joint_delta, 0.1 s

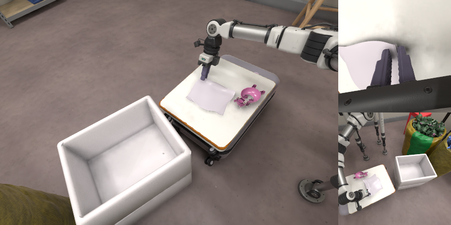R joints 66 68 -91 68 90 -83 -5, 757 -230 270, -3 33 -94, 9 -94 -34, 12. Torso joints 198. Camera 405 296 897, 45 -35 -82, -73 -68 -11

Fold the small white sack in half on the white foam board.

R500500499502498501502499
